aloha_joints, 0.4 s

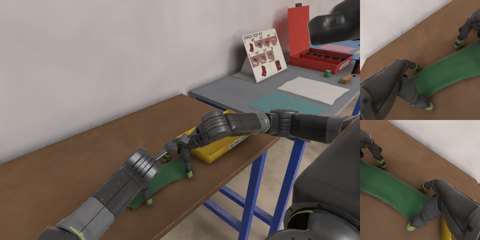R joints 75 22 -71 108 35 -88 78, 522 9 814, 2 16 -99, 100 2 3, 96, tips 15 -13 123, 24 104 125, 7 106 125, -10 41 66, -22 39 60. L joints 91 55 -90 120 -133 66 -101, 519 170 814, 4 -16 -99, -100 -3 -3, 96, tips 15 10 123, 24 -103 125, 6 -106 125, -10 -40 66, -22 -39 59. Torso joints 182. Base. Camera 46 420 1353, 65 -58 -50, -67 -75 0
[1.586, 0.952, -1.567, 2.089, -2.324, 1.149, -1.766, 1.00, 0.015, 0.010, 0.123, 0.024, -0.103, 0.125, 0.006, -0.106, 0.125, -0.010, -0.040, 0.066, -0.022, -0.039, 0.059, 1.305, 0.379, -1.239, 1.893, 0.602, -1.535, 1.354, 1.00, 0.015, -0.013, 0.123, 0.024, 0.104, 0.125, 0.007, 0.106, 0.125, -0.010, 0.041, 0.066, -0.022, 0.039, 0.060, 0.182, 0.000, 0.000, 0.000]

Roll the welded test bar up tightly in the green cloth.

[1.612, 0.947, -1.561, 2.072, -2.262, 1.164, -1.807, 0.83, 0.015, -0.003, 0.124, 0.023, -0.094, 0.125, 0.007, -0.094, 0.125, -0.010, -0.040, 0.066, -0.021, -0.039, 0.059, 1.322, 0.371, -1.225, 1.883, 0.630, -1.560, 1.348, 0.85, 0.015, 0.001, 0.125, 0.024, 0.094, 0.125, 0.007, 0.093, 0.125, -0.010, 0.041, 0.066, -0.021, 0.039, 0.059, 0.182, 0.000, 0.000, 0.000]
